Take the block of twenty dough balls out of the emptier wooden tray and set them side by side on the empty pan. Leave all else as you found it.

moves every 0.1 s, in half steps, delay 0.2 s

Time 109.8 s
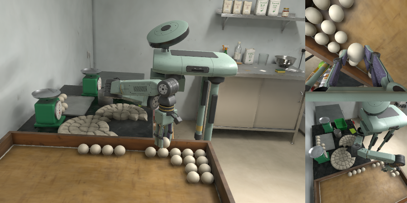C521 R517643506500600499420499440044e451607568

R381500567503560500500
R387504569502558501500e427500603
R389504576502558501500
R396502583503556500500
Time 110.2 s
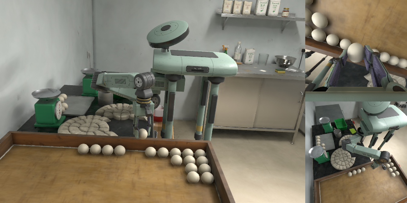C521 R492642521500600499403500475044e433605590

R400502594503558500500
R408502601502558501500
R417502602502558501500
R419502606503560500500e483510637
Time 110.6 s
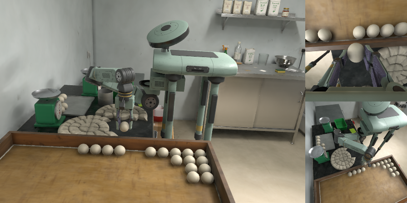C521 R471643539500600499401500516044e423605616

R417500608501558498500
R410500610501558498500
R410498607503558500500
R413498600503558500500
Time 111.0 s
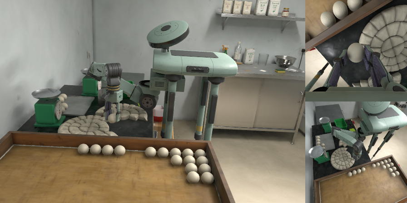C521 R454643561500600499416501555044e422608646

R415500598502558501500e532518614
R415500601502558501500e537522608
R413500604502558501500e553508608
R409500606503560500500e572484603
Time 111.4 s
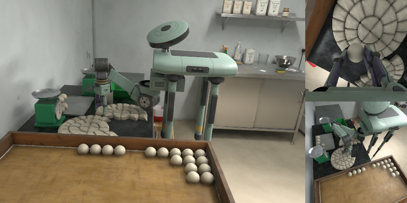C521 R437643582500600499445501584044e429612670

R410502605502558501500e570486586
R409502606502558501500
R408502603500558500500
R409502602500560500500
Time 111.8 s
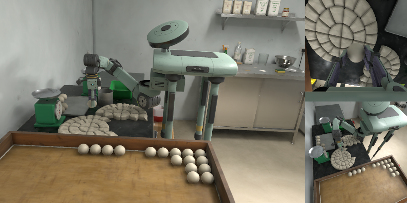C521 R419643604500600500484500599044e442611689

R409502599502558501500
R405500601502558501500
R404502600502558501500
R406504599502556501500
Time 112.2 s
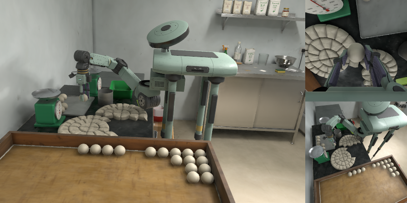C521 R400643625501600499525500597044e450611696

R409504596502550501500
R410504592502544501500
R419516584500530503500e482514494
R425528579502520504500e482524496
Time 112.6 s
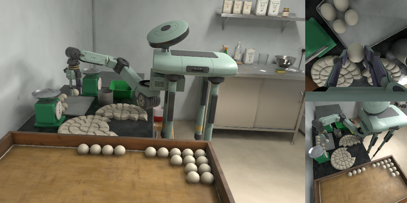C521 R382643646501600499560500580044e450611696

R438544566503510502500
R449554552502504501500
R464564533
R480572515
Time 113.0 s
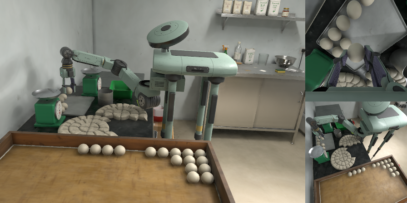C521 R368650662501600500570500572044e446616695

R489568501
R494560495
R495548493
R497540495
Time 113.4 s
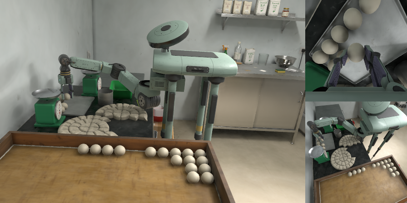C521 R364663665500600499570500572044e446623697

R497530498
R498520499500500500516
R498510499
R500504497
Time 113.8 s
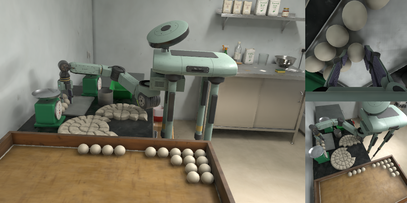C521 R363671664500600500570500572044e445626698

hold
hold
hold
hold
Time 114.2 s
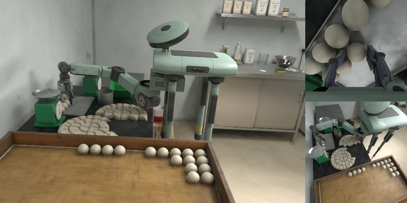C521 R363672664500600500570500572060e445627698

hold
R502462501
R503422500
R517392485
R536390464500498500500
R559406442500492500500
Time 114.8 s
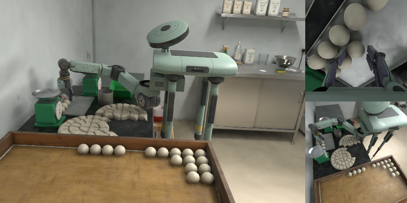C521 R364662664500600500570500572060e445620696

R576432430500484500500
R589460420500470500500
R597480413501458498500e516496512
R595494412500450497500
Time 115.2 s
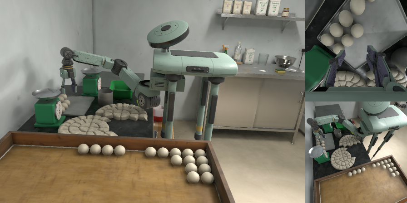C521 R376644651499600500564501577060e450611696

R592500409500444497500
R591504414500444497500
R595504412498442499500
R591502414498444499500
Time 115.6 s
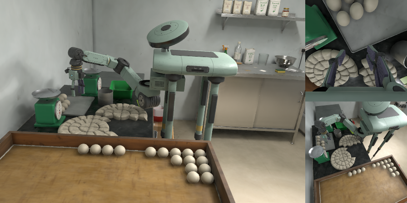C521 R395643632499600501532500595060e451612697

R589500413500444497500
R587500409500444497500
R586500410498444496500
R588500414497444498500e453504450
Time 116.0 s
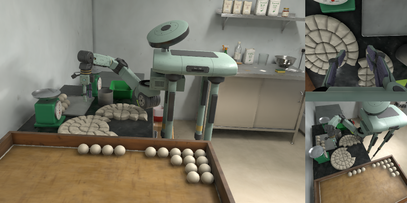C521 R414643614499600501492499600060e446611692

R593502415498442499500
R593504415498442499500
R592502409500442497504
R590502408500442497500
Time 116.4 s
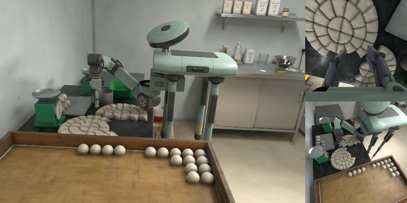C521 R432643597499600500454499589060e436609680

R593502408498442499500
R593502415498444499500
R594502419498444499500
R600500418500444497500e478482376
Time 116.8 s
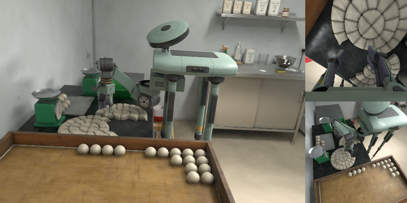C521 R451643578499600500423499563064e428604659

R600500421500444497500e477502362
R603502421498444499500e482516348
R602506423498444499500e498510354
R599502423498444499500e519496367
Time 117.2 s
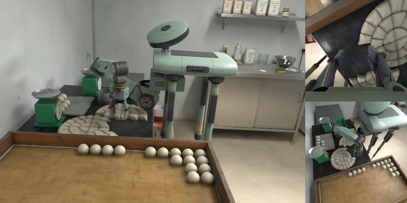C521 R471643561500600501404499527064e423603630

R600500421498444499500e533492368
R599500423498444499500e540508366
R601500424498444499500e546528358
R599500426498446499500e556528368
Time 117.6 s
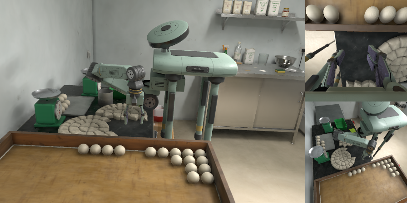C521 R492643545499600501401499487064e429602602

R602500423498444499500
R604500419498446499500
R607504419498450499500
R599510426497462498500
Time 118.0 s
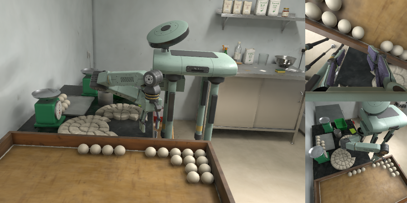C521 R512643529499600501414500449064e444606576

R590518434497476498500
R576526443498488499500
R560530453498494499500
R538530469
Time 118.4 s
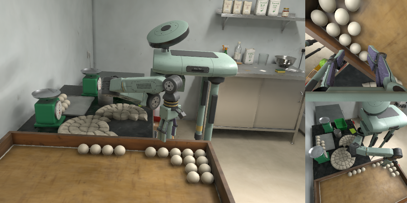C521 R532645514500600501428501430064e461607561

R519526479
R506520489
R502512497
R500506500
